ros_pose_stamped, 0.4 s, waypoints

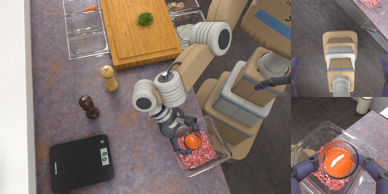R 549 -158 1058, 0 75 -66, 100 0 0, 43, tips 0 -31 146, 0 28 146. L 347 -4 1189, 0 0 -100, 0 -100 0, 126, tips 0 75 146, 0 -74 147. Camera 757 -202 1763, -34 -21 -92, -53 85 0
right_pose: {position: {x: 0.5487, y: -0.1585, z: 1.0577}, orientation: {x: -0.645, y: -0.645, z: -0.288, w: 0.290}}
right_gripper: {position: 0.0428}
right_thumb: {thumb_x: 0.0000, thumb_y: -0.0313, thumb_z: 0.1457}
right_index: {index_x: 0.0000, index_y: 0.0281, index_z: 0.1462}
left_pose: {position: {x: 0.3471, y: -0.0040, z: 1.1888}, orientation: {x: -1.000, y: 0.000, z: 0.001, w: 0.001}}
left_gripper: {position: 0.1261}
left_thumb: {thumb_x: 0.0000, thumb_y: 0.0746, thumb_z: 0.1460}
left_index: {index_x: 0.0000, index_y: -0.0741, index_z: 0.1465}

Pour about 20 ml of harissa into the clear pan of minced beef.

right_pose: {position: {x: 0.5487, y: -0.1584, z: 1.0580}, orientation: {x: -0.645, y: -0.645, z: -0.288, w: 0.290}}
right_gripper: {position: 0.0284}
right_thumb: {thumb_x: 0.0000, thumb_y: -0.0140, thumb_z: 0.1414}
right_index: {index_x: 0.0000, index_y: 0.0030, index_z: 0.1382}
left_pose: {position: {x: 0.3472, y: -0.0039, z: 1.1888}, orientation: {x: -1.000, y: 0.000, z: 0.001, w: 0.001}}
